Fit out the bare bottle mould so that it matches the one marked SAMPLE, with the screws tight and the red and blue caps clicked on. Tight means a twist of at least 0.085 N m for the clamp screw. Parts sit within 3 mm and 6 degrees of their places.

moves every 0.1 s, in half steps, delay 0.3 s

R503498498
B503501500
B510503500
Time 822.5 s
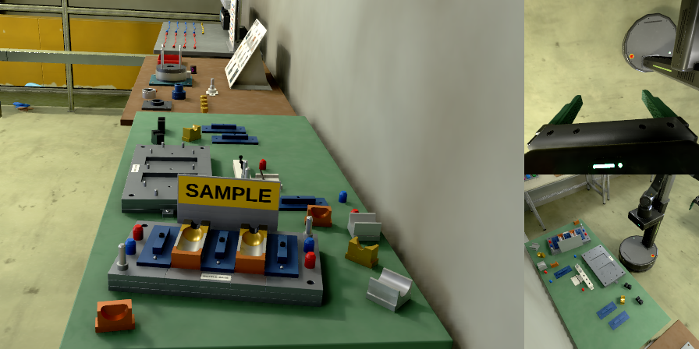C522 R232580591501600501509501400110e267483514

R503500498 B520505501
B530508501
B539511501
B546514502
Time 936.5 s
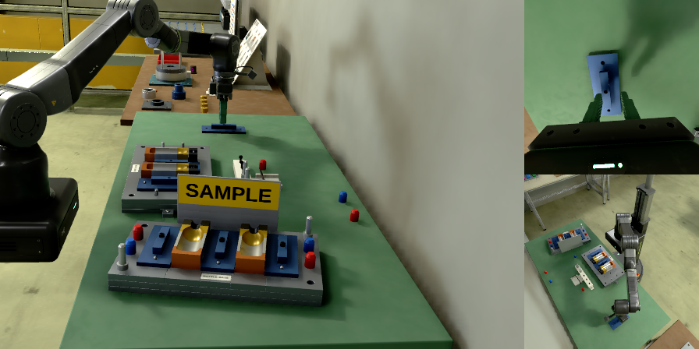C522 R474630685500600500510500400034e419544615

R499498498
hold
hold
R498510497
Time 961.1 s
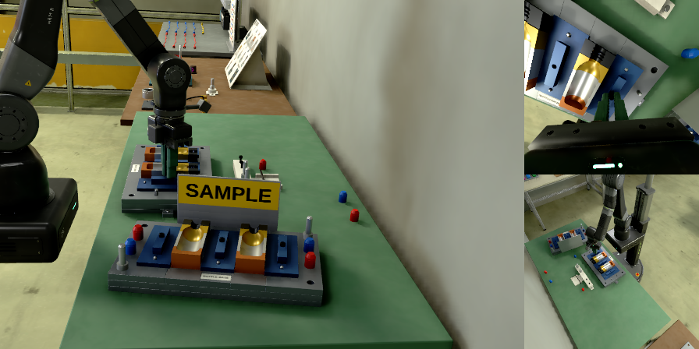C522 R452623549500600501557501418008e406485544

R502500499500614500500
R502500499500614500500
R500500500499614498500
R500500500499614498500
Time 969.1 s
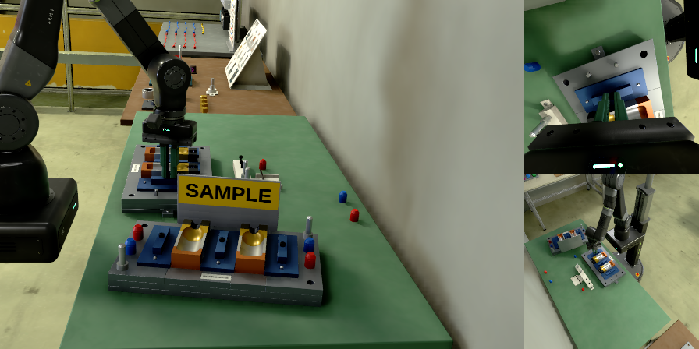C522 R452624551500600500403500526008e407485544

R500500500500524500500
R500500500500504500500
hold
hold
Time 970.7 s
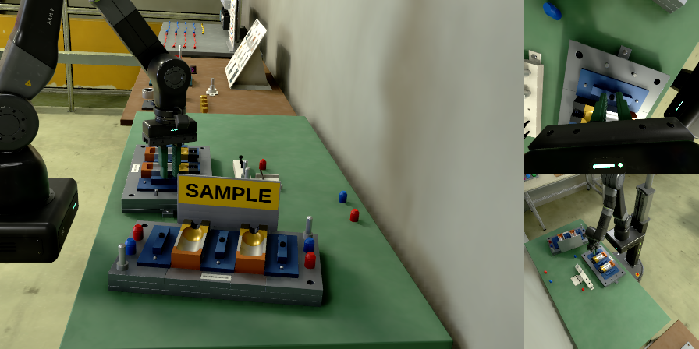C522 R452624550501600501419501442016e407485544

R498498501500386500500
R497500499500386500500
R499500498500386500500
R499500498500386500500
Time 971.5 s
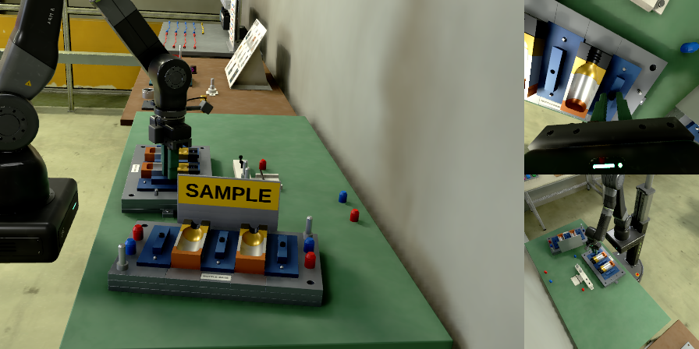C522 R452624549499600501567501426016e407485544

R499500498500386500500
R500498500502386499500
R500500500502386499500
R499500498500388500500
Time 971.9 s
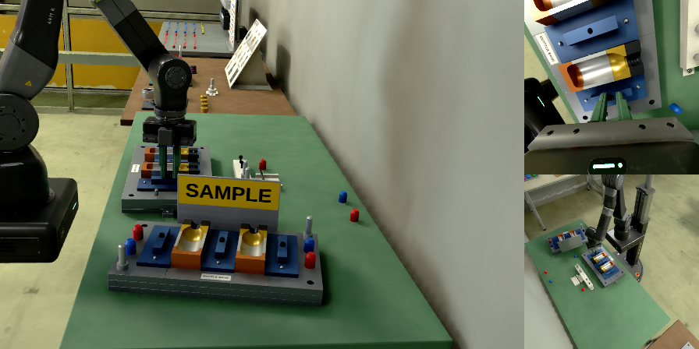C522 R453624549499600500600501502016e407486544

R499500498500388500500
R499500498500386500500
R499500498500394500500
R497500499500432500500
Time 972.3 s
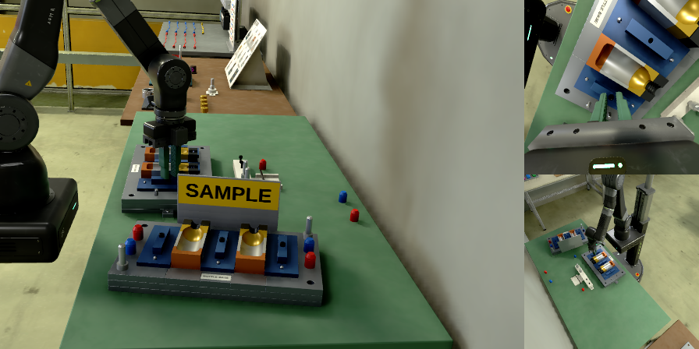C522 R453624550499600499565501576016e407486544

hold
hold
hold
R500498500502500499484
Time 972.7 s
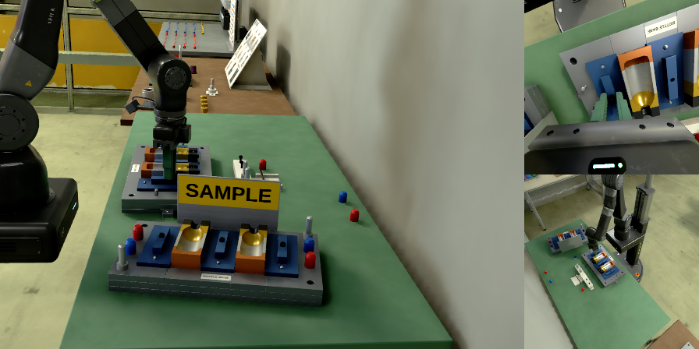C522 R453624550499600499509501600016e407486544

hold
hold
hold
hold
hold
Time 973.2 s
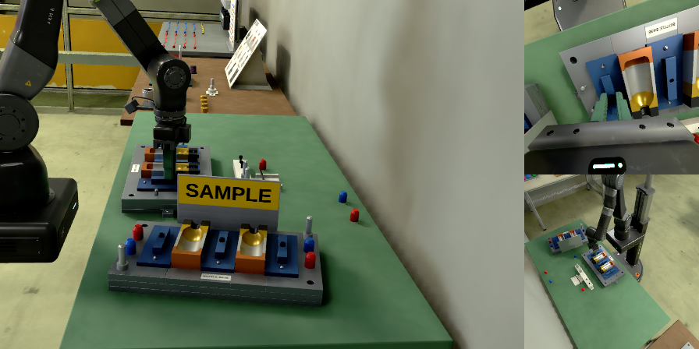C522 R453624550500600500509500600009e407485544

R499500498500526500500
R499500498500570500500
R499500498500602500500
R497500499498612501500
R499500498498614501500
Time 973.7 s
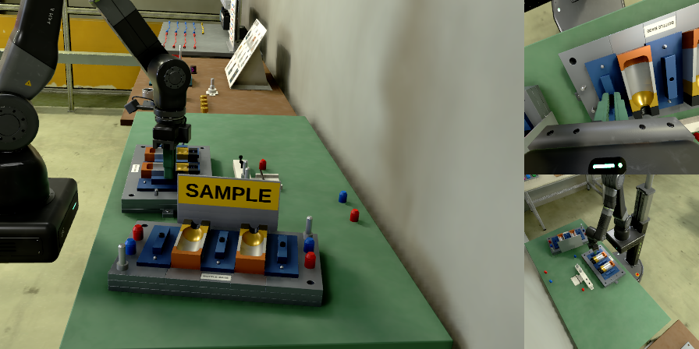C522 R453624550500600500516500599008e407485544

R499500498500614500500
R499500498500614500500
R500500500500614500500
R500500500500614500500
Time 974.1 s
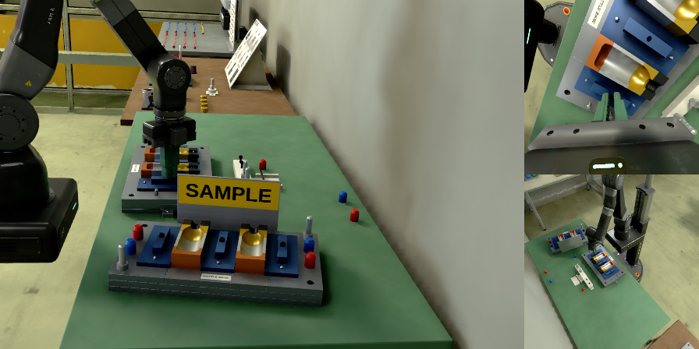C522 R453624549499600500582501557008e407485544

R500500500500614500500
R500500500500614500500
R501500502500614500500
R501500502500612500500
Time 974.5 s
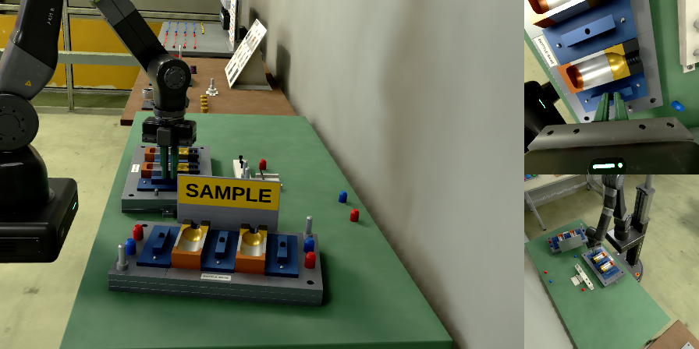C522 R453624549499600500597501477008e407485544

R501500502500612500500
R501500502502614499500
R501500502502614499500
R503500501500614500500
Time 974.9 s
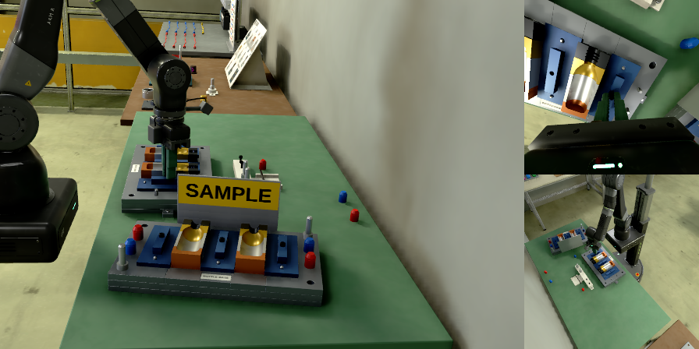C522 R452624549499600501547501412008e407486544

R503502501500614500500
R502502499499614498500
R500502500499614498500
R500502500500614500500
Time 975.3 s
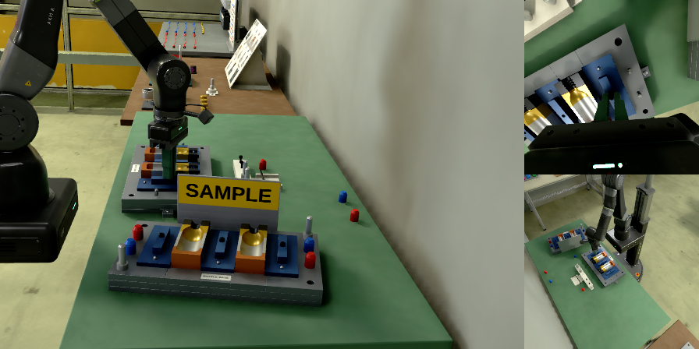C522 R452624550500600501466501406008e407486544

R500500500502614499500
R500500500500614500500
R500500500500614500500
R500500500500614500500
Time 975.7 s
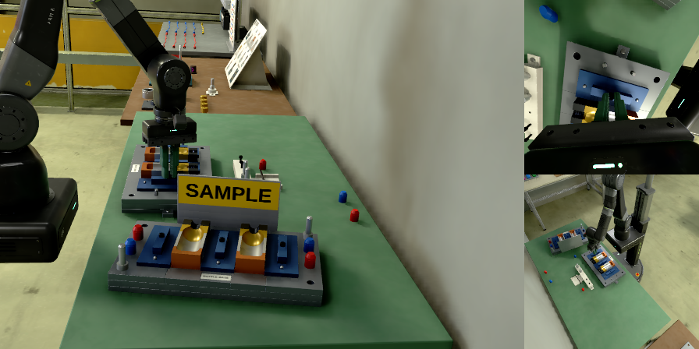C522 R452624550501600500407500464008e407486544

R499500498499614498500
R499500498499588498515
R499500498500542500507
R499500498500512500500
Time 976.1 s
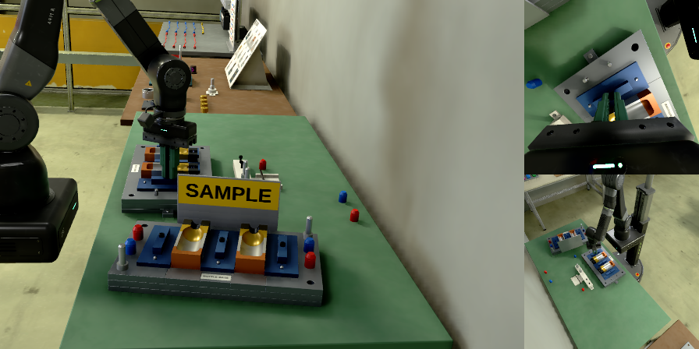C522 R453624551500600499416501555008e407486544

hold
hold
hold
hold
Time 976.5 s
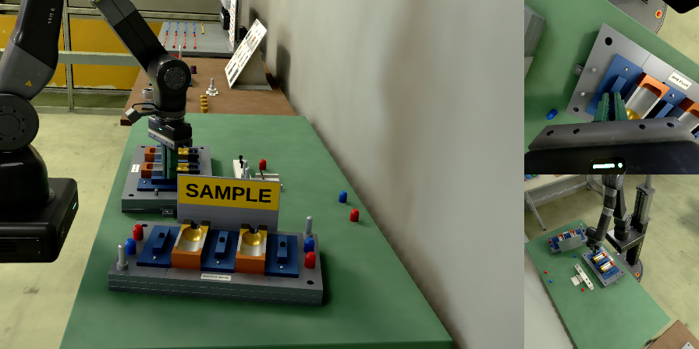C522 R453624551500600499436501577014e407486544

hold
R498498501500474500500
R498498501500430500500
R497498499500398500500
R499498498500388500500
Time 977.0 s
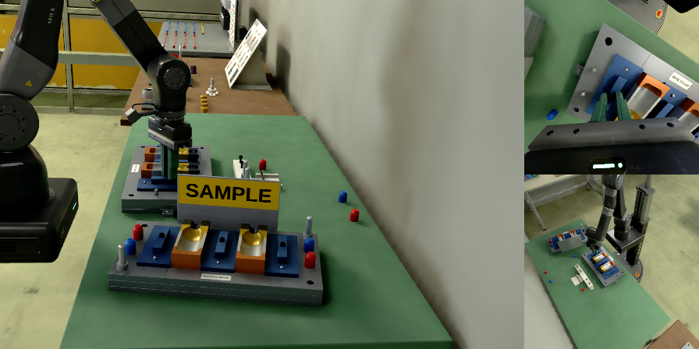C522 R453624550500600499435501576015e407486544

R499498498500386500500
R499498498500386500500
R499498498500388500500
R500498500500388500500
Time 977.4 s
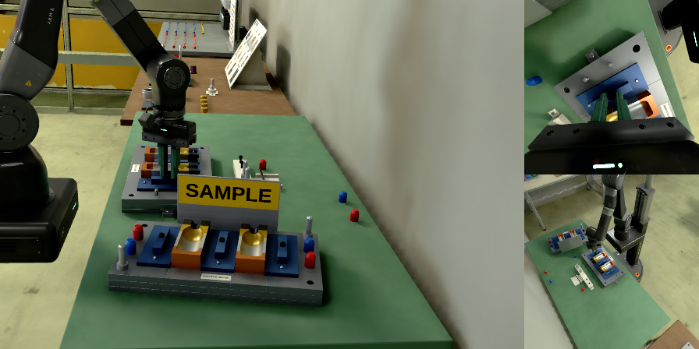C522 R452624551501600499401501512015e406485544

R500498500500386500500
R499498498500386500500
R499498498500386500500
R500500500500388500500
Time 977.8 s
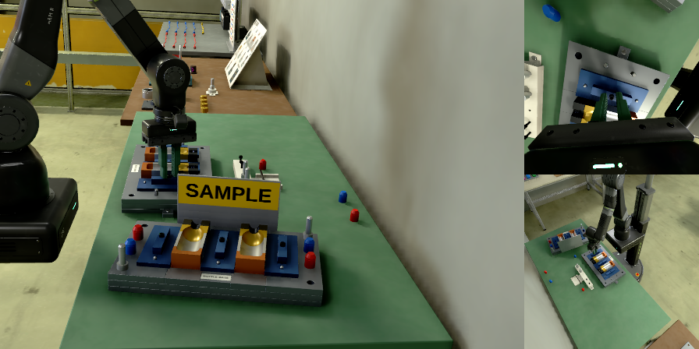C522 R452624550501600500418501443015e406485544

R500500500500388500500
R500500500500386500500
R499498498500386500500
R499498498500386500500
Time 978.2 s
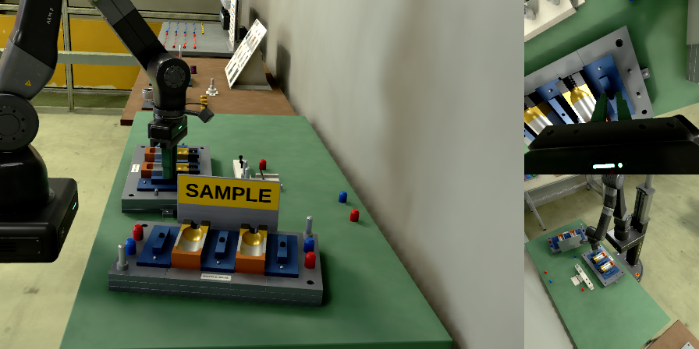C522 R452623550501600501488501401015e406485544

R499500498500388500500
R500500500500388500500
R500500500499386498500
R498498501499386498500
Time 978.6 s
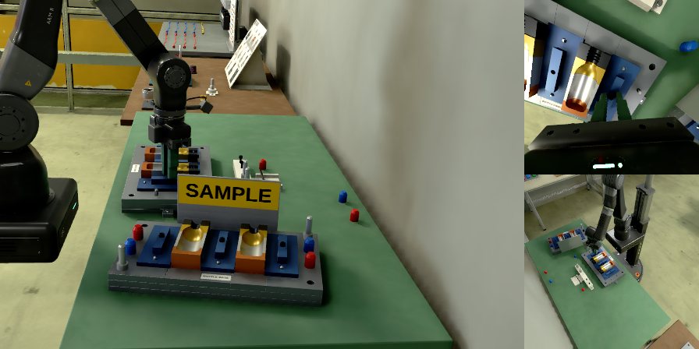C522 R452623549500600501566501425015e406485544

R497498499500386500500
R497500499500388500500
R499500498500388500500
R500500500500386500500
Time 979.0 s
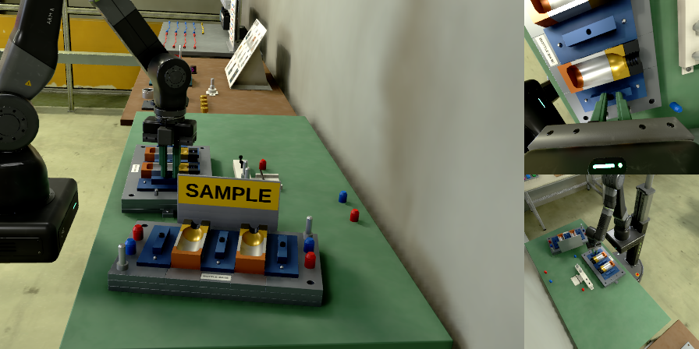C522 R453623549499600500600501500015e406485544

R500500500500386500500
R499500498500386500500
R499498498500412500500
R499498498500458500500
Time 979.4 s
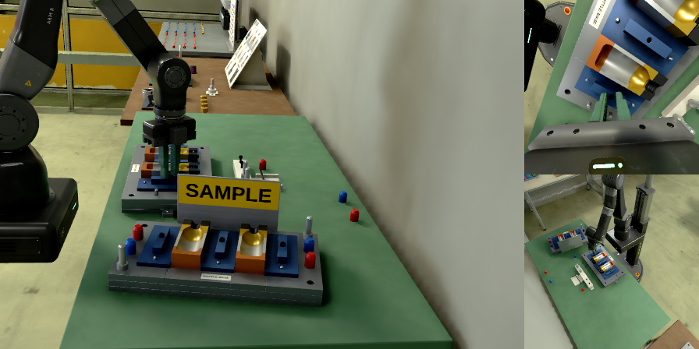C522 R453623550499600500567501574015e406485544

hold
hold
R500500500502500499484
hold
